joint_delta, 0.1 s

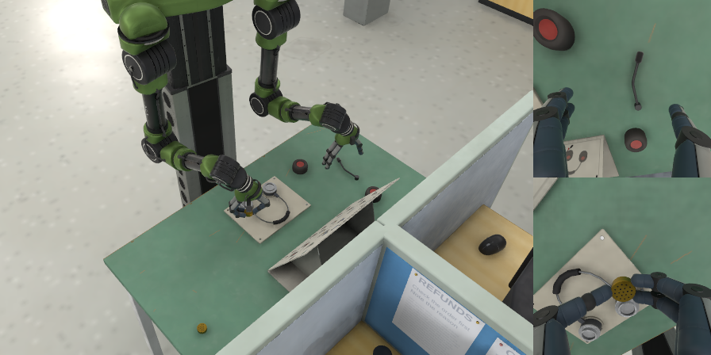R joints -16 -11 126 29 -86 135, 391 -80 926, 0 -1 -100, -42 -91 1, 22, tips 0 -20 128, 12 19 130, -12 19 130. L joints 11 -13 130 -38 -100 -121, 362 345 943, 0 0 -100, 13 99 0, 126, tips 0 75 145, 12 -74 147, -12 -74 147. Torso joints 677. Base. Camera 1346 -614 2307, -57 36 -74, 53 85 0

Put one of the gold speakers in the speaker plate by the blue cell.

R329473522435566621485t500506497i500496498m500496498 L500500499500500500500
